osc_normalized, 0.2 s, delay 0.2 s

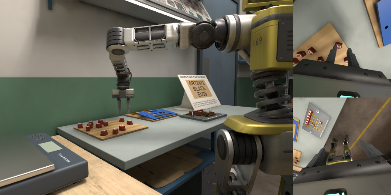R 382 -129 374, 0 0 -100, 0 -100 0, 110. L 341 550 63, 0 0 -100, 0 -100 0, 32. Base. Camera -623 392 227, 99 4 -9, 4 -100 -2

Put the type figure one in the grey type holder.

[0.000, 0.000, 0.000, 0.000, 0.000, 0.000, -1.00, -0.001, 0.003, -0.003, 0.000, 0.000, 0.000, 0.42, 0.000, 0.000, 0.000]
